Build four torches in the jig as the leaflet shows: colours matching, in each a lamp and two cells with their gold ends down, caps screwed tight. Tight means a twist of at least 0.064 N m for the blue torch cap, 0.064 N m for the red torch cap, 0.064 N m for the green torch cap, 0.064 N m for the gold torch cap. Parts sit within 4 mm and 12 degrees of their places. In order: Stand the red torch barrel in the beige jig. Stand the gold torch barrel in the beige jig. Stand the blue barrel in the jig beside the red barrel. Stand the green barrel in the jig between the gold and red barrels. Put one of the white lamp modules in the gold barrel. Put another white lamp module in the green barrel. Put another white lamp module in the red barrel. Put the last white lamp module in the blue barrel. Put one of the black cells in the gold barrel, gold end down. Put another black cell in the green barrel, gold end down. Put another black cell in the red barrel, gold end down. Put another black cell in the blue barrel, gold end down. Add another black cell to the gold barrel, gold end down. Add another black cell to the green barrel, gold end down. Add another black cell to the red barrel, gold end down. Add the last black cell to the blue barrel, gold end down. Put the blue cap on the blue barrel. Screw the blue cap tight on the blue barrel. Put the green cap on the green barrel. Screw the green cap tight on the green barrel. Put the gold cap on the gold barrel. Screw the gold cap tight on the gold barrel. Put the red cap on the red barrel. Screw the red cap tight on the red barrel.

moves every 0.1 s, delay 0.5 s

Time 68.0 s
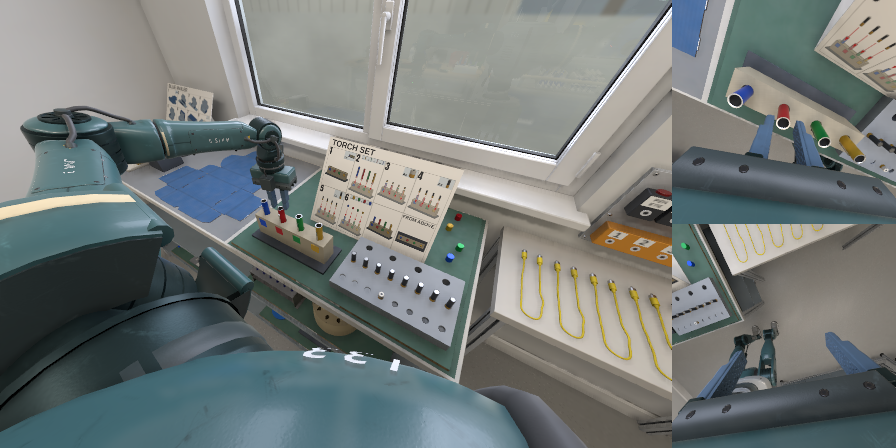C545 R624525250500600501579500439110e607489179 L462608382500600500596500472028e411538328 E538544

L535507457
L537510459e518493514
L539512461e524491518
L540513464e531491521
L541515466e540493523
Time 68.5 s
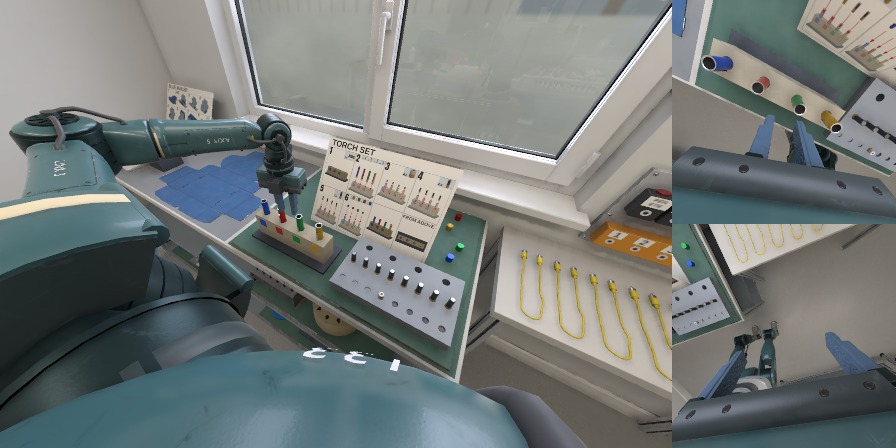C545 R624525250500600501579500439110e607489179 L472602368500600501596500472028e409538327 E538544

L543516469
L544518472
L545519474
L546520476
L546521478e557505511
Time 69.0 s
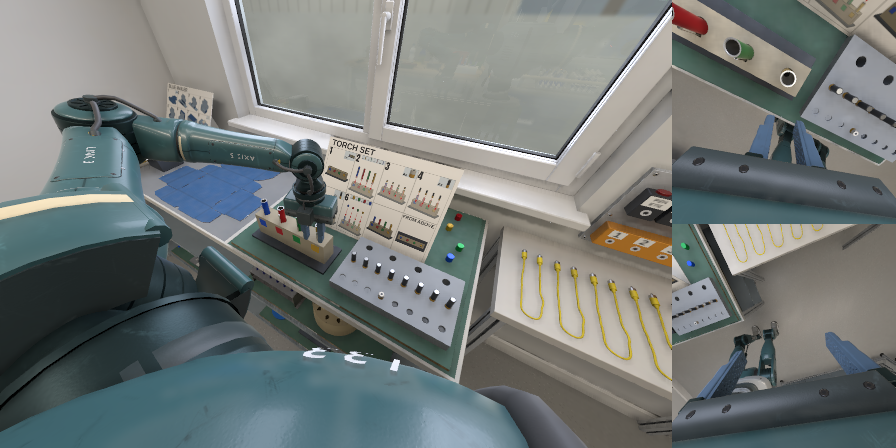C545 R624525250500600501579500439110e607489179 L492608347500600501596500472028e420535335 E538544

L545523480
L541524483
L530522488
L518518493
L507510498
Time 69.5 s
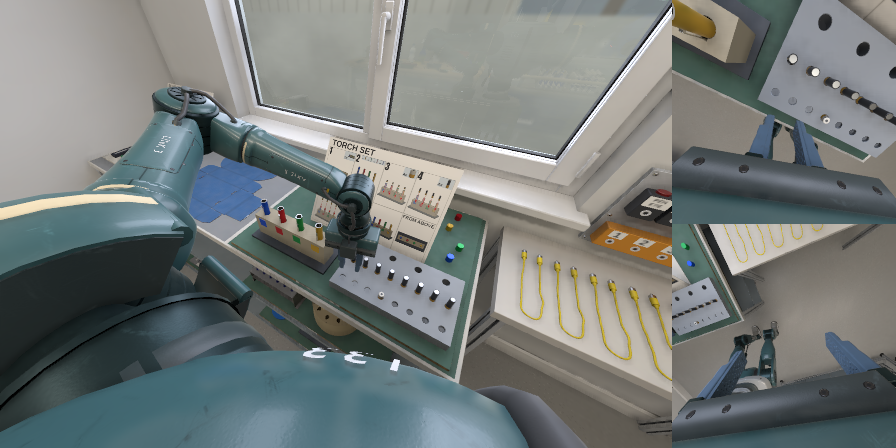C545 R624526250501600501579500439110e607489179 L515617333500600500596500472028e446535346 E538544

hold
L500500500500500500500
hold
L500501500
L500505500
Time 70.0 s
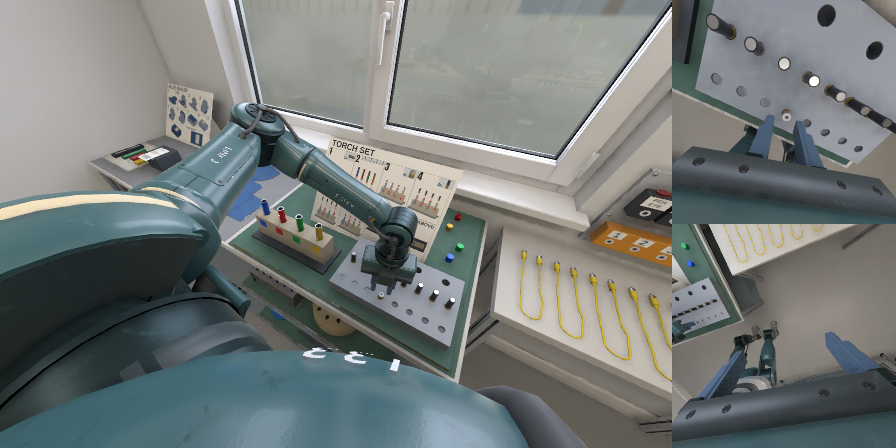C545 R624526250500600501579500439110e607490178 L533629325500600500596500472028e469541347 E538544

L500511500
L500513500
L500511500
L500506500
L500502500
